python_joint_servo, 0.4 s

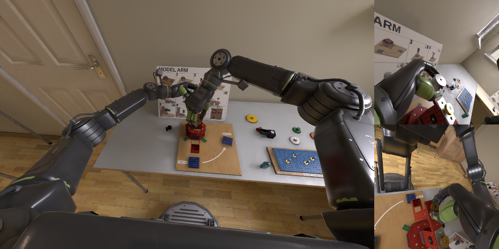R joints 92 20 -89 77 129 -85 -80, 434 -7 1016, -2 1 -100, -72 69 3, 20, tips 15 28 124, 23 63 126, 7 63 126, -10 43 56, -22 42 51. L joints 64 28 -66 65 139 -41 3, 595 -6 1019, -33 -91 -24, -94 34 0, 32, tips 15 -23 124, 24 -70 125, 6 -70 125, -10 -43 56, -22 -42 51. Torso joints 431. Base. Head 5 50. Camera 101 8 1395, 63 5 -77, 8 -100 0
right.servo_j([1.603, 0.345, -1.553, 1.342, 2.254, -1.485, -1.399])
right.gripper.move(0.020)
right.move_thumb(0.015, 0.028, 0.124)
right.move_index(0.023, 0.063, 0.126)
right.move_middle(0.007, 0.063, 0.126)
right.move_ring(-0.010, 0.043, 0.056)
right.move_little(-0.022, 0.042, 0.051)
left.servo_j([1.109, 0.487, -1.160, 1.134, 2.418, -0.710, 0.051])
left.gripper.move(0.032)
left.move_thumb(0.015, -0.023, 0.124)
left.move_index(0.024, -0.070, 0.125)
left.move_middle(0.006, -0.070, 0.125)
left.move_ring(-0.010, -0.043, 0.056)
left.move_little(-0.022, -0.042, 0.051)
torso.move(0.431)
base.move(0.000, 0.000, 0.000)
head.move(0.084, 0.880)

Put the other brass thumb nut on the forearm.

right.servo_j([1.698, 0.569, -1.673, 1.720, 2.058, -0.958, -0.609])
right.gripper.move(0.016)
right.move_thumb(0.016, 0.030, 0.124)
right.move_index(0.024, 0.061, 0.126)
right.move_middle(0.007, 0.062, 0.125)
right.move_ring(-0.010, 0.042, 0.056)
left.gripper.move(0.017)
left.move_thumb(0.017, -0.042, 0.119)
left.move_index(0.023, -0.062, 0.123)
left.move_middle(0.006, -0.061, 0.122)
left.move_little(-0.021, -0.041, 0.052)
head.move(0.081, 0.880)
